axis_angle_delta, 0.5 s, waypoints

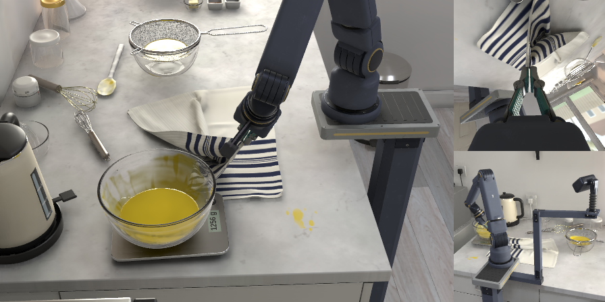R 355 157 137, 12 -55 -83, 81 -44 40, 2. Camera 441 1156 879, -4 -79 -62, -100 4 0

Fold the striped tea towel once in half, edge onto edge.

position: -4.4 1.8 -4.2; rotation: -0.43 -0.32 -0.84 20.3; gripper: 0.0
